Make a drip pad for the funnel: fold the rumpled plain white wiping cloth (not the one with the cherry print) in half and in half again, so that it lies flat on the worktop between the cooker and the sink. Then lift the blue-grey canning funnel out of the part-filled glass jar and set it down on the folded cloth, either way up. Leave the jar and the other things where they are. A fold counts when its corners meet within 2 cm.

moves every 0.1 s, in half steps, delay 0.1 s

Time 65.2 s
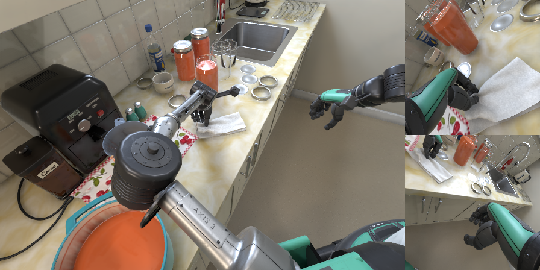C549 R583621360500600499461500592036t515521624i521572625m504572625r487573622l473575609e676594331 L492645386502600491521491403003t513467625i522449626m504449626r488453622l473451609e471570288

Lt503480494i498510496m500506497
hold
hold
hold
Lt504480494
Li498511496
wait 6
L499500498502500499500
L500492496504500500500e491502491
L501478493507500501500e485504483
L503466492508502503500m501507497e483500475
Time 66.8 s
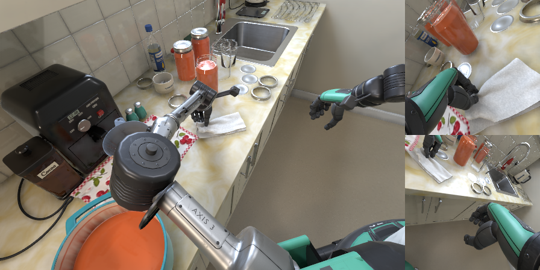C549 R583621360500600499461501592036t515521624i521572625m504572625r487573622l473575609e676594331 L493644386502600492521492403002t513467625i521451625m504449626r488453622l473451609e470570287

L508460489510500502500e484494474
L510456488511500503500e488488477
L511454487511500503500e491482478
L511458486510500502500e492480475
L511460486510500502500
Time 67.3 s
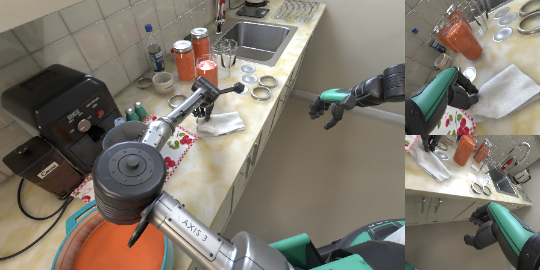C549 R583621360500600499461501592036t515521624i521572625m504572625r487573622l473575609e676594331 L494634384499600501520501402002t513467625i521451625m504448626r488453622l473451609e467568281

L509464486510500502500
L509468491507500501500
L505478493504500500500
L503488496
hold
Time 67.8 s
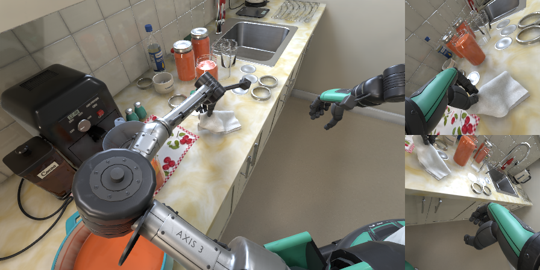C549 R583621360500600499461500592036t515521624i521572625m504572625r487573622l473575609e676594331 L496626381499600508521508402002t512467625i521450625m504448627r488453622l473451609e465565276

hold
hold
hold
hold
hold
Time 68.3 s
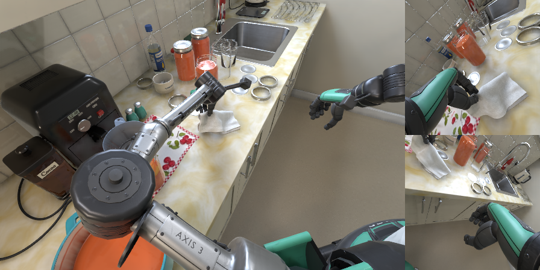C549 R583621360500600499461501592036t515521624i521572625m504572625r487573622l473575609e676594331 L496625381499600508520508402002t512466625i521450625m504448627r488453622l473451609e465565276

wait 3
L502500499497500499500
L501500497491500500500
L502498495483500498500
L503498492478500496500
L503500492474502493500
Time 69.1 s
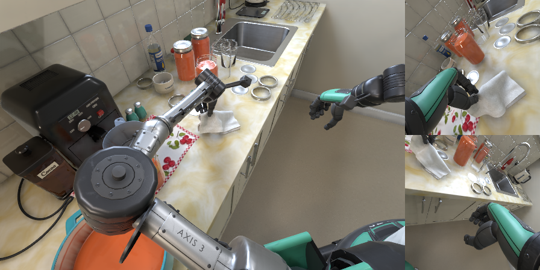C549 R583621360500600499461500592036t515521624i521572625m504572625r487573622l473575609e676594331 L496625380499600502521502402002t512467625i521451625m504448627r488453622l473451609e466564278

L503500492474502493500
L502504495475500495500
L502508499475500495500
L498516505478500496500
L495522512480500497500e525506535
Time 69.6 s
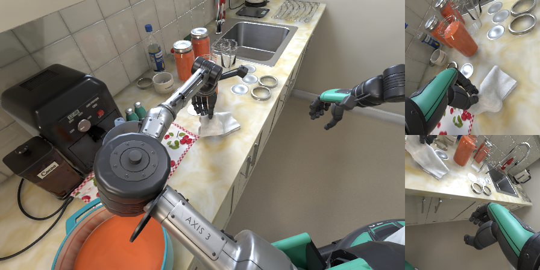C549 R583621360500600499461500592036t515521624i521572625m504572625r487573622l473575609e676594331 L497626378503598482520482404002t512467625i521451625m504449626r488453622l473451609e470565284

L493522517487500497500
L495520521495500498500
L495520521497500499500
L492518520
L493514517
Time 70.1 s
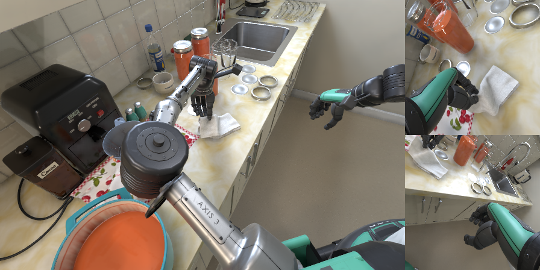C549 R583621360500600499461500592036t515521624i521572625m504572625r487573622l473575609e676594331 L496631381506595470519469407002t512467625i521451625m504449626r488453622l473451609e475568291

L497510511
hold
L500500500
hold
hold
L494500501
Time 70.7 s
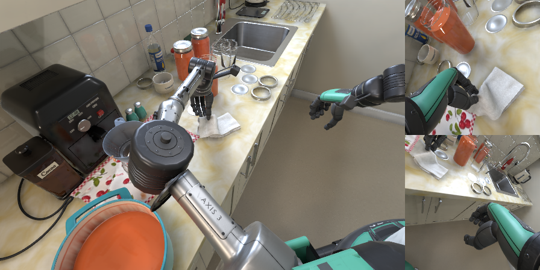C549 R583621360500600499461500592036t515521624i521572625m504572625r487573622l473575609e676594331 L495634384506595470519469407002t512467625i521452625m504449626r488453622l473451609e476569294

L489498501
L480498501
L474498502
L470500502
L470500502
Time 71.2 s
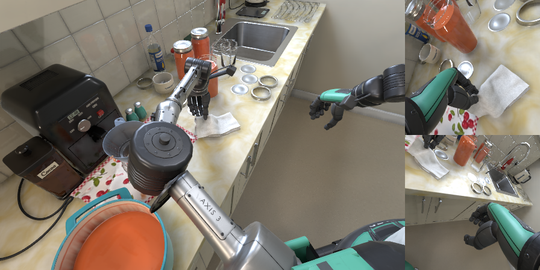C549 R583621360500600499461500592036t515521624i521572625m504572625r487573622l473575609e676594331 L491634385506595470519469407002t512467625i521451625m504449626r488453622l473451609e476570293

L469502505
L470504507
L473506509
L475508513
L478512514503500501500
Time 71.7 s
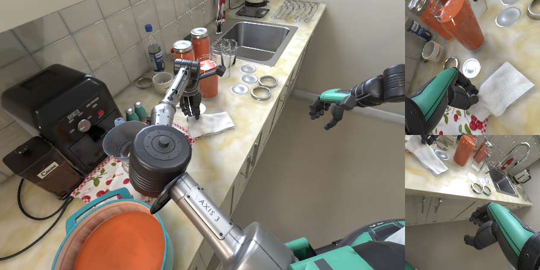C549 R583621360500600499461500592036t515521624i521572625m504572625r487573622l473575609e676594331 L484635386506595470519469407002t512467625i521452625m504449626r488453622l473451609e475572294

L478516514505498502500
L480518510511498503500e494502497
L484518508515500503500
L490516507513500503500
L494510505510500502500
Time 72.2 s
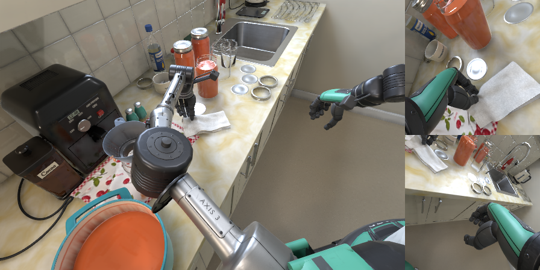C549 R583622360500600499461501592036t515521624i521572625m504572625r487573622l473575609e676594331 L479639390505597476520475405002t512467625i521451625m504449626r488453622l473451609e475574294

L496506502
hold
hold
R488500504500498500500
R472502508500496500500
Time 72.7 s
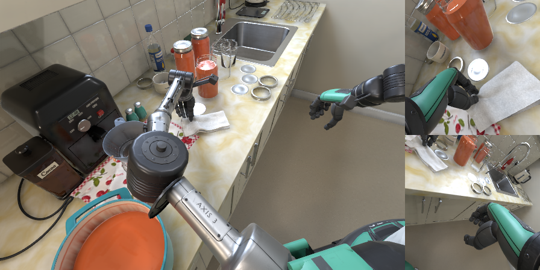C549 R583621360500600499461500592036t515521624i521572625m504572625r487573622l473575609e676594331 L478641391504598480520479404002t512467625i521451625m504449626r488453622l473451609e474575293

R447504516500492500500
R426506523500488500500
R408508527502484499500
R400508529503484501500
R397508531503484501500
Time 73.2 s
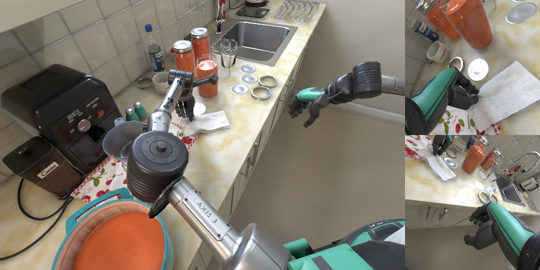C549 R566623365501600499452501588036t515521624i521572625m504572625r487573622l473575609e663595338 L478641391504598480520479404002t512467625i521451625m504449626r488453622l473451609e474575293

R397508531501484502500
R397508531501482502500
R397508531501482502500
R398510533503484501500
R402514533503484501500
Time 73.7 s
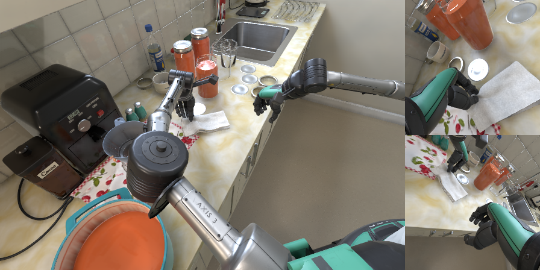C549 R540625373501600499440501580036t515521624i521572625m504572625r487573622l473575609e640595345 L478641391504598480520480404002t512467625i521451625m504449626r488453622l473451609e474575293

R408520532502484504500
R415524533502484504500
R420530532502484504500
R423532533501486502500
R429532532501486502500
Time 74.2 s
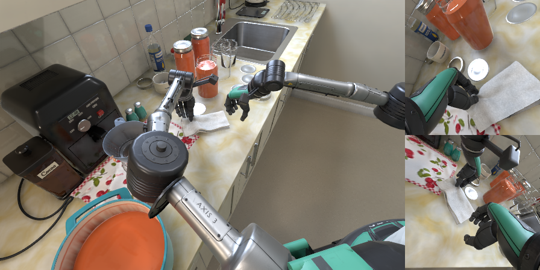C549 R520631381500600499430501572036t515521624i521572625m504572625r487573622l473575609e619595344 L478641391504598480520480404002t512467625i521451625m504449626r488453622l473451609e474575293

R436528529503488501500
R452520520503490501500e444490479
R469512514502494504500e464488487
R487504509
R496502505501500502500
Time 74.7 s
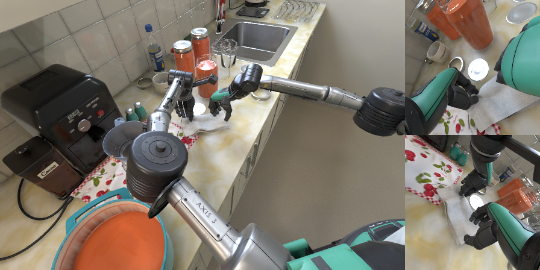C549 R506637387501600500424501565036t515521624i521572625m504572625r487573622l473575609e602594338 L478641391504598480520479404002t512467625i521451625m504449626r488453622l473451609e474575293

hold
hold
hold
R502504499
R502512499
R500516500
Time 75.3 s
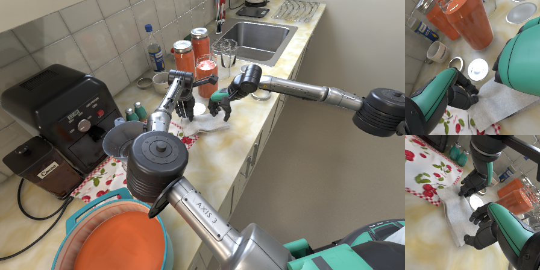C549 R505638387500600500424500565036t515521624i521572625m504572625r487573622l473575609e602594338 L478641390504598480520479404002t512467625i521451625m504449626r488453622l473451609e474575293

R500516500
R499512498
hold
R500504500
hold
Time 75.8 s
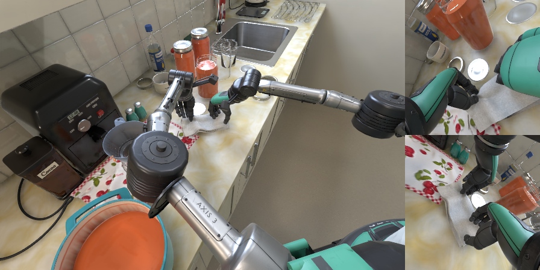C549 R505641387500600500424500565036t515521624i521572625m504572625r487573622l473575609e602596338 L478641391504598480520479404002t512467625i521451625m504449626r488453622l473451609e474575293

hold
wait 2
R502502499
hold
R500504500
R500504500
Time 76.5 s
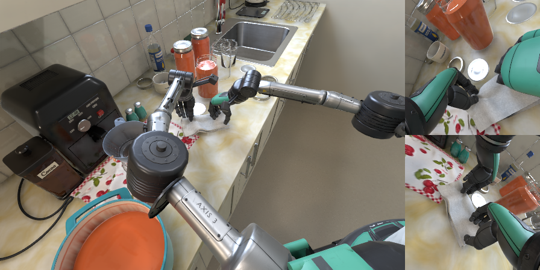C549 R505642387500600500424500565036t515521624i521572625m504572625r487573622l473575609e602596338 L478641391504598480520479404002t512467625i521451625m504449626r488453622l473451609e474575293

hold
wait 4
R500502500
Rt499500500
hold
hold
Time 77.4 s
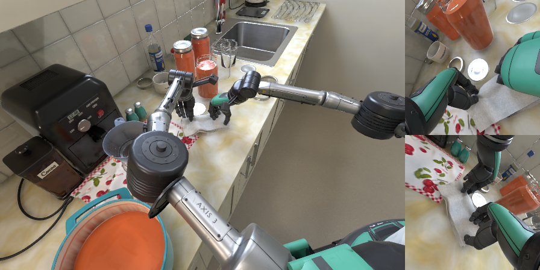C549 R505643387500600500424500565036t515521624i521572625m504572625r487573622l473575609e602597338 L478641390504598480520479404002t512467625i521451625m504449626r488453622l473451609e474575293

hold
R500502500
hold
hold
R502502499i500500501
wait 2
R500502500t500499500
hold
R504502498i500500499 L503500501
R510502497500502500500 L510500502500502500500
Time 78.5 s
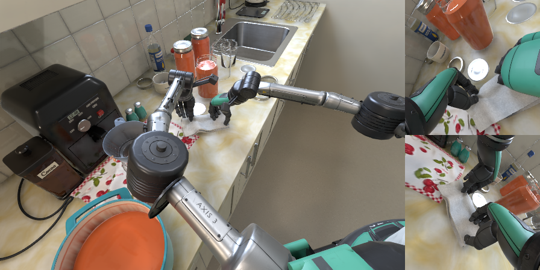C549 R505643387500600500424500565036t515521624i521572626m504572625r487573622l473575609e602597338 L478641390504598480520479404002t512467625i521451625m504449626r488453622l473451609e474575293

R523504497500504500500e530490514 L523500501500504500500
R536504495500508500500t501499500e546486519 L537500501500508500500
R546502494500510500500 L546498501500510500500
R550504492499510498500 L549500504500510500500
R550504492499510498500 L551500503500510500500
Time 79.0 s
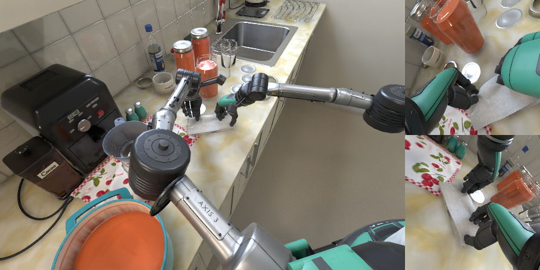C549 R512643386499600501427499569036t516522624i521572625m504572625r487573622l473575609e610595341 L485641391503598480515479403002t513467625i521451625m504449626r488453622l473451609e474575294

R550504492499510498500 L551500503500510500500
R550504492500510500500t499499500 L550500501500510500500e512492510
R548504493499510498500 L548500502500508500500e513490507
R542504494497508499500 L539500502500506500500
R531504495497506499500i500500501m501500500 L530500502500506500500
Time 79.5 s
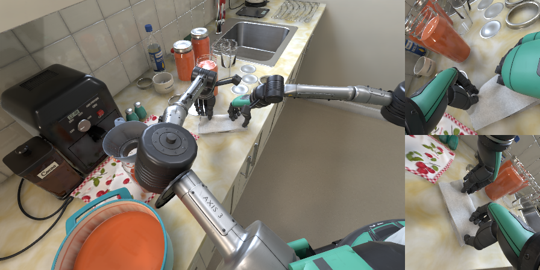C549 R524643384500600501433499574036t515522624i521572625m504572625r487573622l473575609e623594344 L498641391501598480507480402002t513467625i521451625m504449626r488453622l473451609e477573296

R519506497 L516502501
hold
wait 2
Rm499500500 Lt504483494i500507497m500504497r499498500l499498501
Lt503495498i500494501m500493500r499489501l497488502
Ri500500499 Lt502509499i500481501m500483499r499479502l497479501
